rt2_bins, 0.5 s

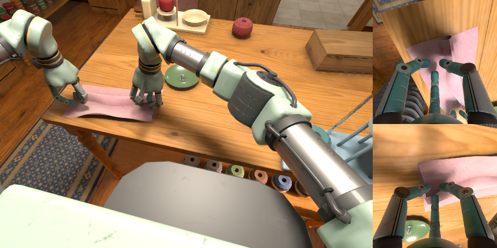R 474 246 841, -3 20 -98, 45 88 17, 21, tips 0 -19 146, 16 9 147, -15 9 147. L 434 485 839, -1 0 -100, 95 32 -1, 22, tips 0 19 146, 16 -9 146, -17 -10 147. Camera 95 21 1332, 54 13 -83, 23 -97 0

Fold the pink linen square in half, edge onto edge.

0 128 128 111 128 128 128 252 128 132 127 123 125 126 132 125 126 127 128 110 128 128 128 254 128 123 127 122 131 126 134 131 126
